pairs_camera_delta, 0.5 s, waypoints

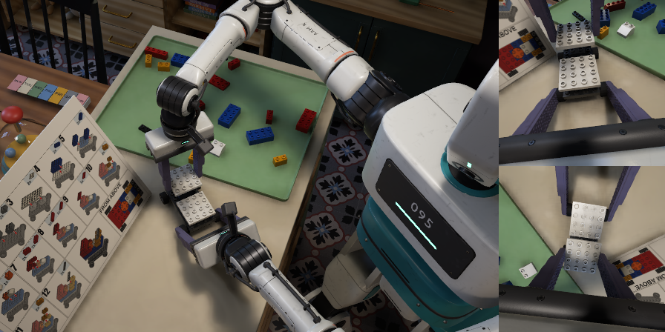R -146 24 1233, -6 58 81, -86 38 -33, 63. L -107 128 1248, -43 -17 89, 86 -39 34, 89. Base. Camera 1110, 5 -58 -81

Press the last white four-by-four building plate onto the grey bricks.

R: position x=-2 y=+9 z=+14 rotation rx=+0.0 ry=-0.3 rz=-0.4 grip=-10 | L: position x=+0 y=+0 z=+0 rotation rx=+0.0 ry=+0.0 rz=+0.0 grip=-10 | base forward=+0 left=+0 turn_left=+0.0
